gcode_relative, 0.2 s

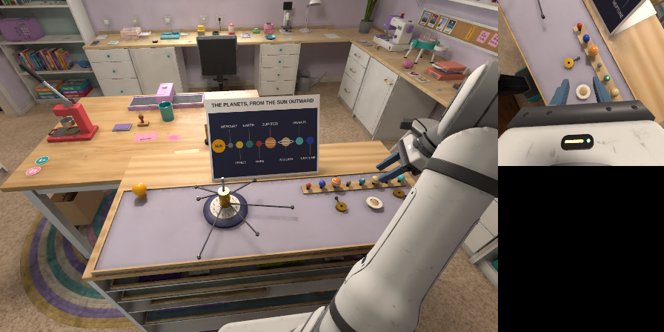R 474 -321 159, 20 46 -87, 92 -39 0, 46. Base. Camera 7 141 658, 73 -8 -67, -11 -99 0

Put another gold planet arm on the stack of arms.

G91 G1 X2.4 Y-23.0 Z-8.8 A0.1 B0.2 C-7.3 S45.7
